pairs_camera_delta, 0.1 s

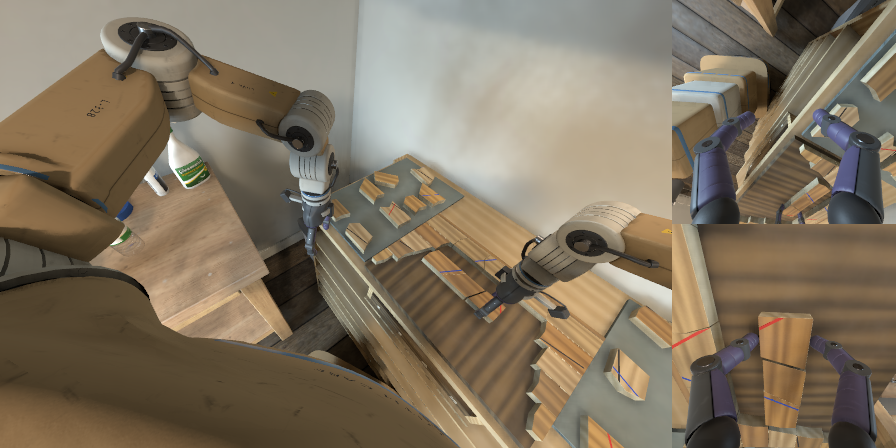R 384 201 565, 0 63 78, -82 45 -36, 60, tips 0 -38 146, 0 38 147. L -41 35 581, 0 63 78, 33 -74 59, 68, tips 0 43 146, 0 -42 146. Base. Camera 604, 0 -63 -78

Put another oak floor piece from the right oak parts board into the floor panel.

R: position x=+1 y=+1 z=+0 grip=+10 thumb thumb_x=+0 thumb_y=-6 thumb_z=+0 index index_x=+0 index_y=+4 index_z=+0 | L: position x=+0 y=+0 z=+0 rotation rx=+0.1 ry=+0.0 rz=+0.0 grip=-1 thumb thumb_x=+0 thumb_y=+0 thumb_z=+0 index index_x=+0 index_y=+0 index_z=+0
